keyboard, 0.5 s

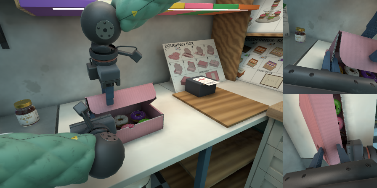R -113 187 418, -13 96 26, 42 29 -86, 41. L -184 254 414, -46 9 88, 89 -1 46, 2. Base. Camera 354, -2 40 91, 100 4 0

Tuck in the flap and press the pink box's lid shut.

R> d2 r4 s5 x1 L> x2
